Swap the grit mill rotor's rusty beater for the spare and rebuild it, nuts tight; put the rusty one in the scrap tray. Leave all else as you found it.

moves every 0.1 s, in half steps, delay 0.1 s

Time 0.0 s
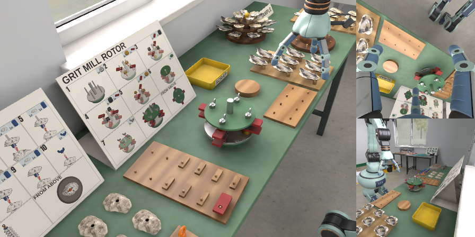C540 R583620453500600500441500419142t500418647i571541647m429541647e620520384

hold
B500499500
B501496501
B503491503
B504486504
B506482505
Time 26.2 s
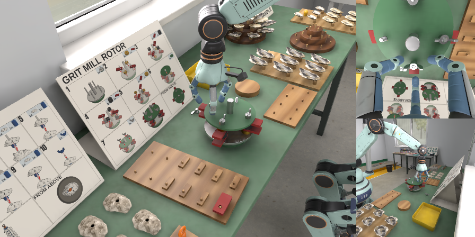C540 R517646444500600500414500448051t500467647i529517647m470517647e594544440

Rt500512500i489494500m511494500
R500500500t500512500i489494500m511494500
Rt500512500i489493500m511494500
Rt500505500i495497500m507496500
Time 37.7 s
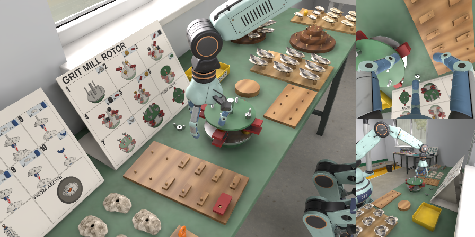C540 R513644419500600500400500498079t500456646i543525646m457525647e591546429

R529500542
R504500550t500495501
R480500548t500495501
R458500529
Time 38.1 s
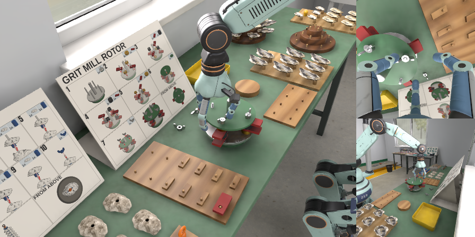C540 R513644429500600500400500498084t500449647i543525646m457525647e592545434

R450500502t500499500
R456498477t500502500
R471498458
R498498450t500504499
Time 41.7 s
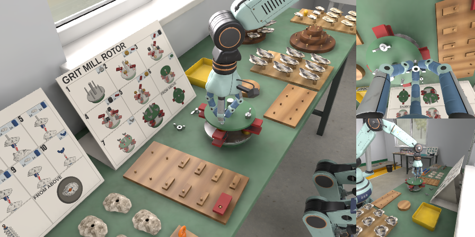C540 R522640424500600500404500474013t500487645i513507645m487508646e599538433

R458462503500544500500
R436484507500566500500
R426500508500576500500
R427502510500576500500
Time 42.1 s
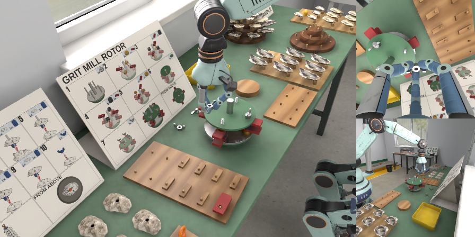C540 R508635426500600500403500523013t500487645i513507645m487508646e592545432

R432500507500572500500
R440504506500566500500
R460524503500542502500i494499498
R482544501500518502500
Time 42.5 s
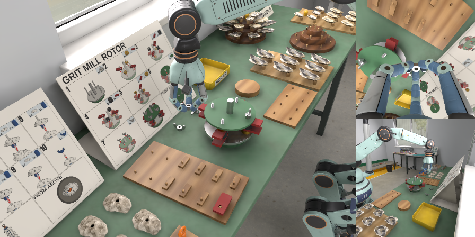C540 R497638427501600500419501559013t500487645i513507645m487508646e582557431

R496554501500506502500
R500558500
R500558500t500503499m508494496
R500558500
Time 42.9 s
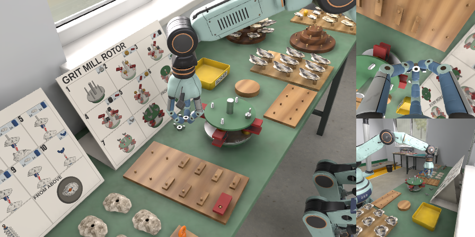C540 R497649427500600500420500560013t500487645i513507645m487507646e580561431

R500558500
R500558500
R502558500
R500556502
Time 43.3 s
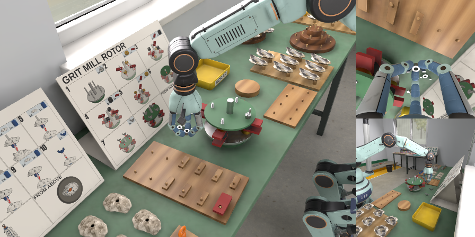C540 R497662427500600500420500560013t500486646i513507645m487507646e577566431

R500548502
R500536500
R500518500
hold
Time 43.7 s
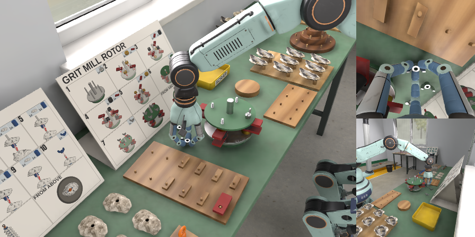C540 R497670427500600500420500560013t500486646i513507645m487507646e576570432

hold
hold
Rt500502499i497500499m504498498
Rt500499500i499500500m501500500
Rt500498500i502501500m498501500
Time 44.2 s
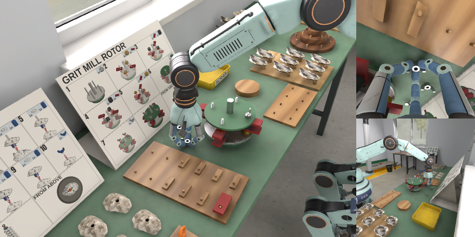C540 R497670427500600500420500560014t500486646i513507646m486507647e576570432

Rt500496500i504502500m496502500
Rt500489500i510506500m491505499
R500502500t500477501i520513501m480512500
Rt500470501i526516501m474515500
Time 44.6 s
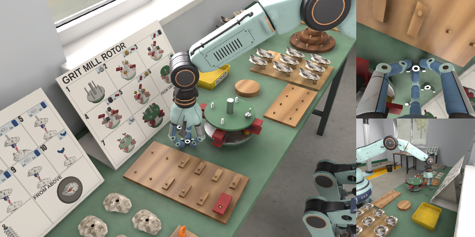C540 R497670427500600500420500560043t500470647i526514646m474514646e576570432

Rm479512500
Rt500484500m484510500
Rt500495500i508505500m490507500
Ri507503500m493505500
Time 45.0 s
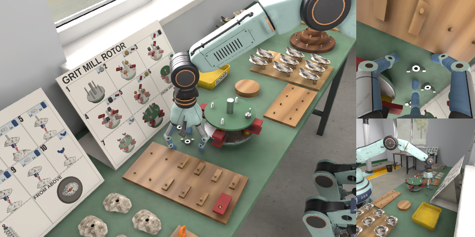C540 R497670427500600500420500560083t500450647i540524646m456526646e576570432

Ri506503500
R500488498i506502500
R500468498m500500499
R498444498m503498500
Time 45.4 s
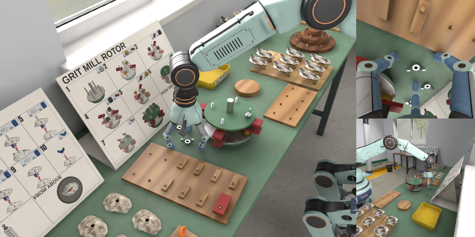C540 R497665427500600500420500560088t500451647i546526647m453527646e576568431

R498424498i498499500m504497500
R500414498i496498500m504497501
R502412500
R502412500
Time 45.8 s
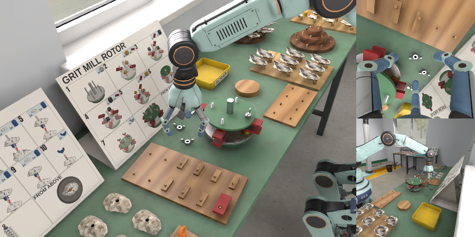C540 R497649427499600500420500560083t500451647i543525647m457525647e580561431

R500412500m501500500
R512426502500512498500
R537452506500534498500
R560474510500556500500
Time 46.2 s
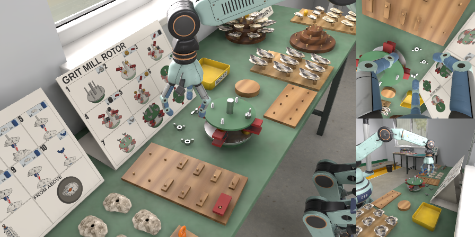C540 R502633428500600500431500573082t500451647i543524647m458525647e586553432

R577488514500572500500
R584496515500578498500
R587500514500580498500
R587500514500580498500
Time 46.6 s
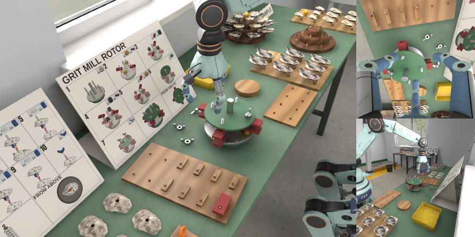C540 R518632430499600500475500597082t500451647i543524647m458525647e599538435

R588500516500580498500
R585500514500582498500
R585500512502580498500
R587500512502580498500
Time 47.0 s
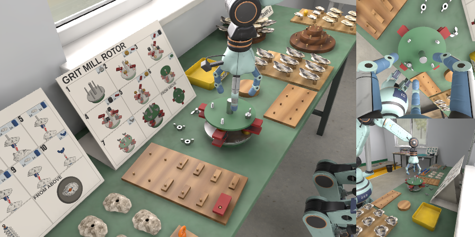C540 R537632433500600500535500594082t500451647i543524647m458525647e613528437

R587498512500580500500
R581506513500576500500
R571518513500566498500
R552528508500548498500
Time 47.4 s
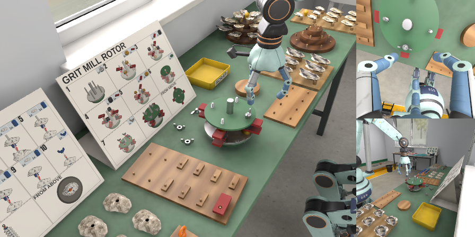C540 R554634436499600500579501561082t500451647i543524647m458525647e626522438

R525532504500524498500
R506526501500508498500
R500514500
hold
